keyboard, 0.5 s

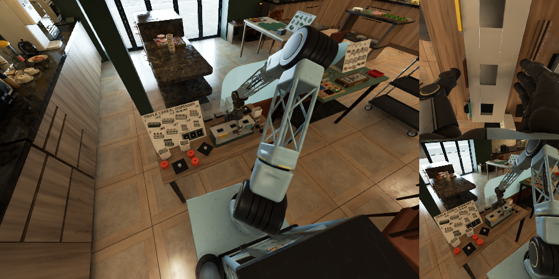R 188 819 748, -1 100 0, -41 -1 91, 125, tips 0 -76 176, 30 73 178, 0 73 178, -30 73 178. Base. Camera 937, 0 80 60, 100 0 0

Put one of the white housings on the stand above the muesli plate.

> x17 thumb 0 5 0 index 0 -9 0 middle 0 -9 0 ring 0 -9 0
